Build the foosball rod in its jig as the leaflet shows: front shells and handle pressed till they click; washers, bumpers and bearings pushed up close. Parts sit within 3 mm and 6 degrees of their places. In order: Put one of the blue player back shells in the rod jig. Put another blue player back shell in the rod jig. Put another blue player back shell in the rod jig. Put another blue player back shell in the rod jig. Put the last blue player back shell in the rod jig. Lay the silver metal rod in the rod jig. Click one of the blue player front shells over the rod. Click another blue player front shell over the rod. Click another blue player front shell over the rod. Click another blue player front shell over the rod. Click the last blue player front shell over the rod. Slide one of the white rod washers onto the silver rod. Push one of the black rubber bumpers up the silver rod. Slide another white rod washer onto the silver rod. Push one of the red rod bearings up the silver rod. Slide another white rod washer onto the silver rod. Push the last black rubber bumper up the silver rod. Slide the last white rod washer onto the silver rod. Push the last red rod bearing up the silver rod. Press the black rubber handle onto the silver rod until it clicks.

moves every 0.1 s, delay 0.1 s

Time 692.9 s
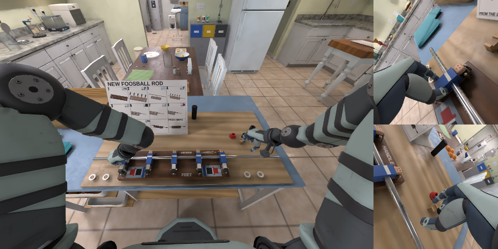C548 R571622324500600500464500593030t512510605i514570606m504536573r492534555e564518272 L431633310496600503600504504009t513475604i513445605m505462553r491464547e440531285

Rt501482498i505515498m501545525
Ri504508498m501532509
Rm501518500
hold
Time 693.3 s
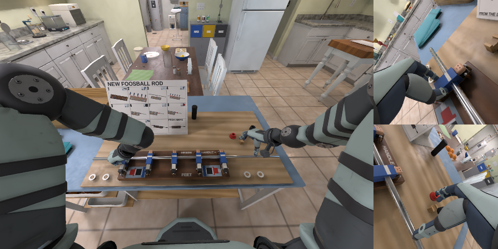C548 R571622324500600500464500593080t513490603i519588605m505583606r492534555e564518272 L431633310496600503600504504009t513475604i513445605m505462553r491464547e440531285

hold
hold
hold
R499499501500505500500t500501500i500501500m500499500 L499501498t502474490i505526489
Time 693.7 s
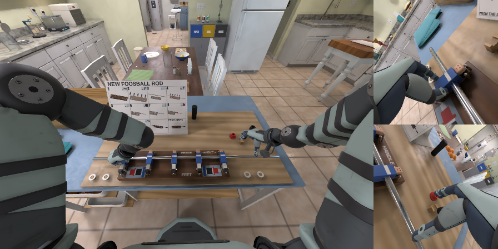C548 R571622324500600500464500593080t513489603i520586605m505590605r492534555e564518272 L431633310496600503600504504009t513475604i513445605m505462553r491464547e440531285

R499498503500511500500t500504501i500498500m500496500 L499504498t501488496i502512496
R499497504500519499500t500507501i500494500m500492500 Lt500501500i500500501
R498496505500527499500t499510501i500491500m500490500 L499500499i500499500
R497497504500534499500t499511500i500490499m500489500
